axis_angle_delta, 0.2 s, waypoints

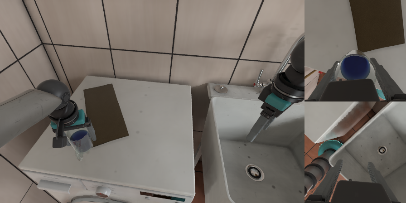R 348 -42 181, 0 1 -100, 68 -73 -1, 59. L 307 488 77, 13 6 -99, 39 -92 -1, 70. Camera 30 215 553, 72 10 -69, 14 -99 1

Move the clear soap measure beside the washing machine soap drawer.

right position: 0.0 0.0 0.0
left position: -0.6 5.0 0.1; rotation: -0.01 -0.01 1.00 3.5; gripper: 6.4
